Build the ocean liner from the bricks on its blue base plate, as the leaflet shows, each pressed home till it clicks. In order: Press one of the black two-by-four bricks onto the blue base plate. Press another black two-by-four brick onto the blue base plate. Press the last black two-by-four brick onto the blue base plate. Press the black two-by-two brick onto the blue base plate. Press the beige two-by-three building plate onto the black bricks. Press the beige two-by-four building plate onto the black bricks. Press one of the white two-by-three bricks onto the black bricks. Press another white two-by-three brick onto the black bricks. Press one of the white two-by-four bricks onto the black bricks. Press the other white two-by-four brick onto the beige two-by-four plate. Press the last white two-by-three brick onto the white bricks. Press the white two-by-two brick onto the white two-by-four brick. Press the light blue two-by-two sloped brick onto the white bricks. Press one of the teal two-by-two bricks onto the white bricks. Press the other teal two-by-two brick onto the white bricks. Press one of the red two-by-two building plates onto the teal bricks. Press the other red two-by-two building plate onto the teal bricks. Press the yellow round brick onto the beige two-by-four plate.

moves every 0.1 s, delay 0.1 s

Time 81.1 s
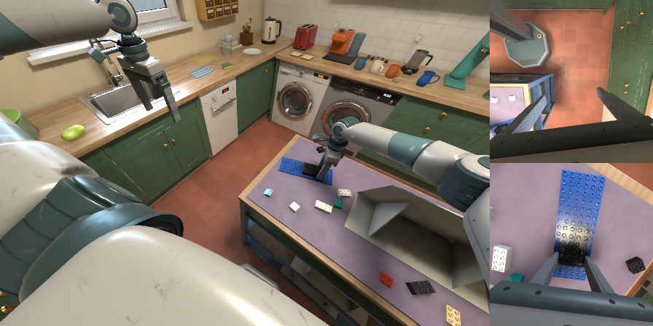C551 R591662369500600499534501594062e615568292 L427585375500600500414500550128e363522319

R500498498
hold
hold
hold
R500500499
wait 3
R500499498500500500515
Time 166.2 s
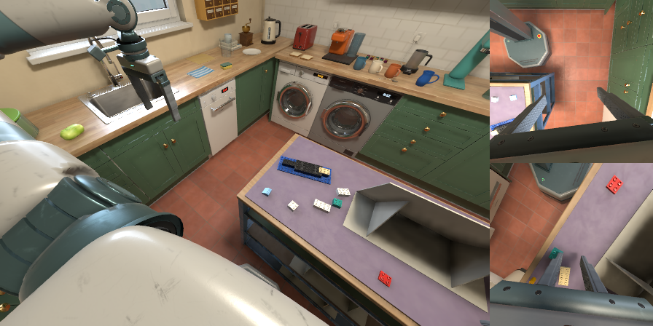C551 R661652230499600500523500597045e647553152 L427584376500600500414500550128e363522321

R545504483
R529503488
R515500494
hold
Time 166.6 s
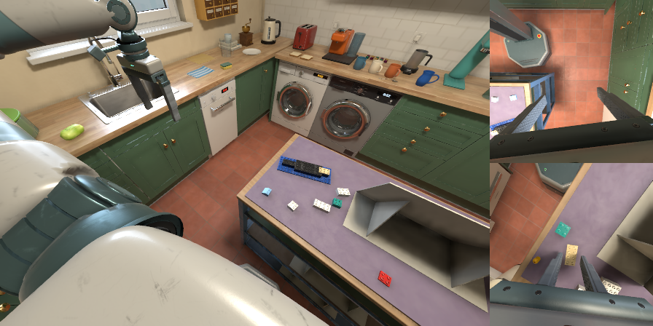C551 R677654223499600500522500598045e646553151 L427584376500600500414500550128e362522321

hold
hold
hold
hold
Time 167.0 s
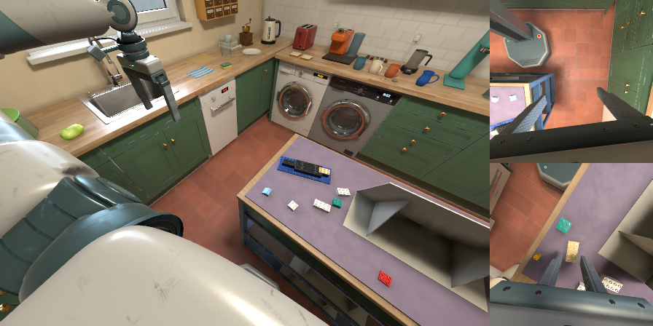C551 R679654223500600500522500598045e646553151 L427584376500600500414500550128e363522321

hold
R499500500
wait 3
R496504501500500500496
R494510502
R495516501
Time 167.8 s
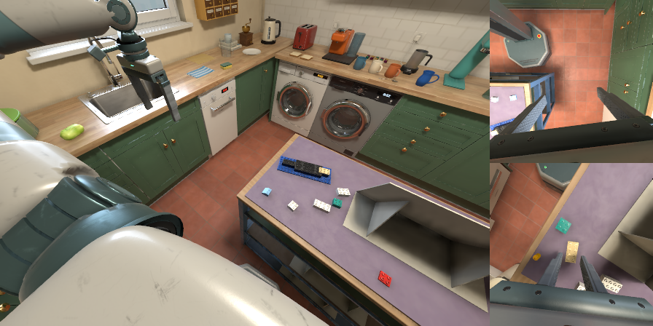C551 R679654223500600500522500598045e646553152 L427584376500600500414500550128e362522321

R497519500
R499518499499500500500
R499515499
R499509500
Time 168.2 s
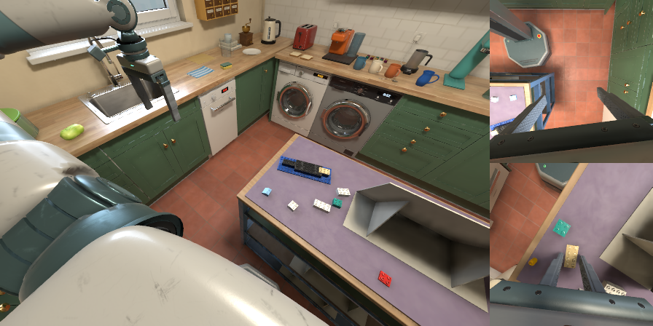C551 R677660224500600500522500598041e648554154 L427584376500600500414500550128e363522321

R499505499
hold
hold
hold
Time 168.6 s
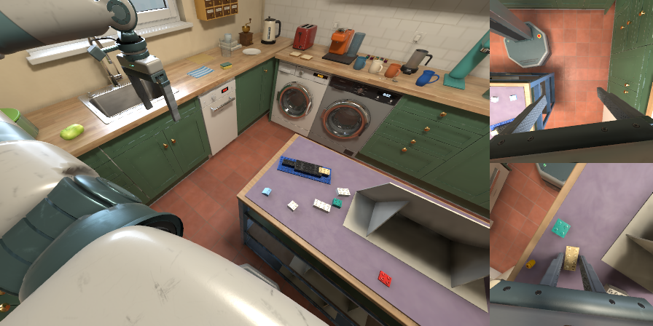C551 R677663224500600499522501598041e648554155 L427584376500600500414500550128e362522321

R500501499
R500502499
R500503499
R500503499
hold
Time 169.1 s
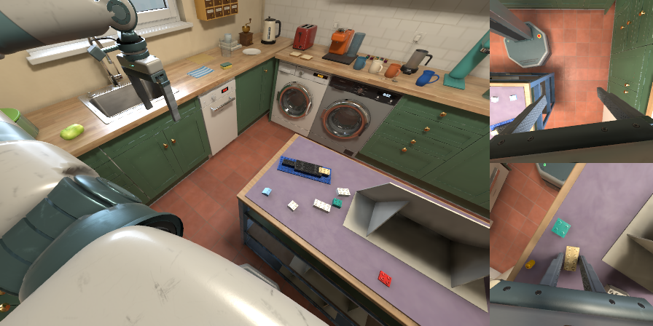C551 R677664224500600499522501598041e649555156 L427584376500600500414500550128e362522321

hold
hold
R499499499500500500460
hold
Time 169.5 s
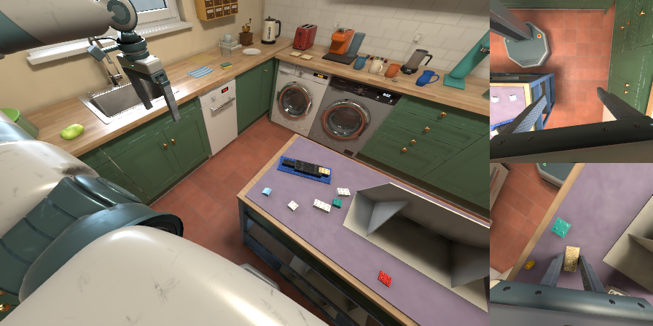C551 R678664223500600499522501598041e649555156 L427584376500600500414500550128e362522321

hold
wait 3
R499487500
R497476501
R485469505501500500500
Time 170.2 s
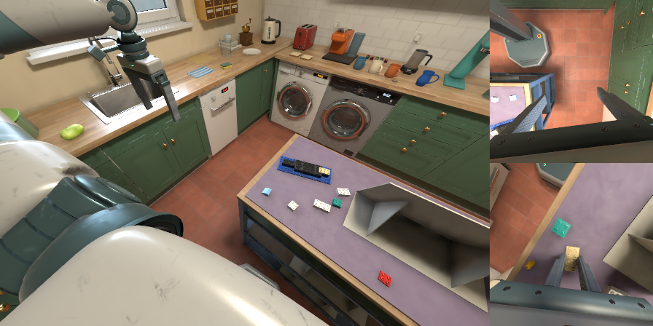C551 R677664223500600499522501598031e648555156 L427584376500600500414500550128e362522321

R470471510
R455478515500501500500
R446485521
R442492527500502501500
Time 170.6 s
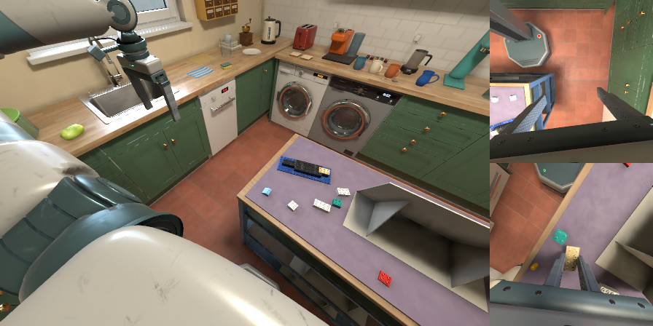C551 R670654226501600500522500598031e646553152 L427584376500600500414500550128e363522321

R442496531
R444498535
R446499537500501501500e518506537 Le500499500
R447499538500502500500
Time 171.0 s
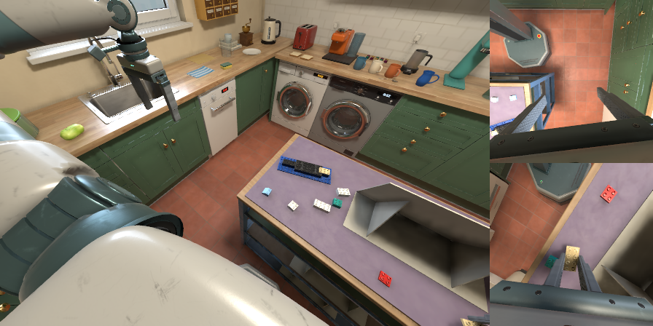C551 R650652236500600500524500597031e649554157 L427584376500600500414500550128e363522321

R448498538501502500500
R447498539500502500500
R447498539e518507560
R448498540500501501500
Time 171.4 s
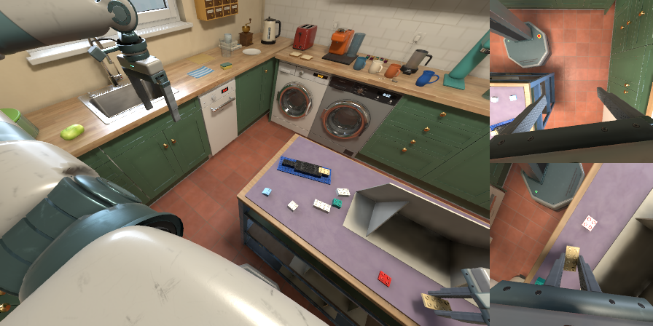C551 R633652249501600500526500597031e656557173 L427584376500600500414500550128e363522321

R449497540501501501500
R449497541e508509572
R449496541501501500500
R449496540500501500500
